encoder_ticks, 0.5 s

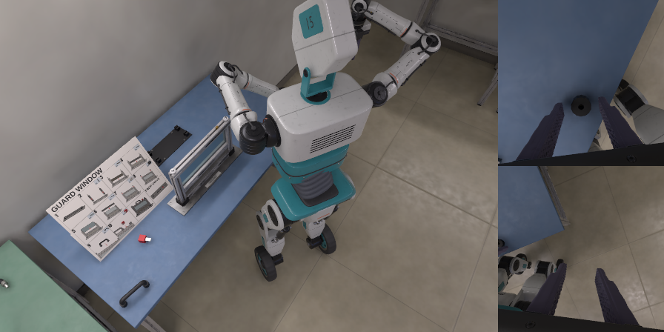R joints 128 73 -102 112 -70 109 42, 361 -360 1103, 0 0 -100, 0 -100 0, 48. L joints 96 -1 -124 105 -93 56 75, 315 -22 788, -1 0 -100, -49 -87 0, 58. Torso joints 371. Base. Camera -640 556 2116, 53 -23 -82, -41 -91 -1
3509,2880,888,3326,1254,3285,2521,48,3140,2042,638,3242,996,2681,2898,58,371,0,0,2048

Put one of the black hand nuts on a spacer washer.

3509,2880,888,3326,1254,3285,2521,48,3125,2040,625,3235,973,2667,2906,18,371,0,0,2048
